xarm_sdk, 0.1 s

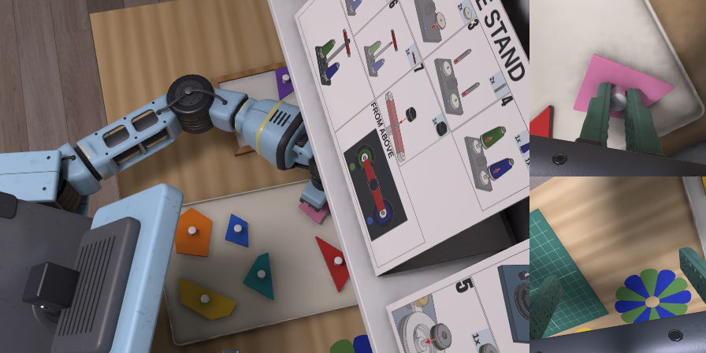R 462 -166 286, 0 0 -100, 0 100 0, 110. L 655 285 34, 0 0 -100, 56 83 0, 15. Base. Camera 453 -277 1399, 6 41 -91, 100 -1 6
right.set_servo_cartesian([461.6, -165.9, 285.9, 179.9, 0.0, -180.0])
right.set_gripper_position(850)
left.set_servo_cartesian([654.8, 284.9, 33.6, -179.8, -0.1, 145.8])
left.set_gripper_position(112)
base.move(0.0, 0.0, 0.0)

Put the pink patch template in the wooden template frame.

right.set_servo_cartesian([461.3, -166.1, 286.1, 179.9, 0.1, -180.0])
left.set_servo_cartesian([652.9, 289.5, 60.6, -179.8, -0.1, 147.8])
left.set_gripper_position(0)
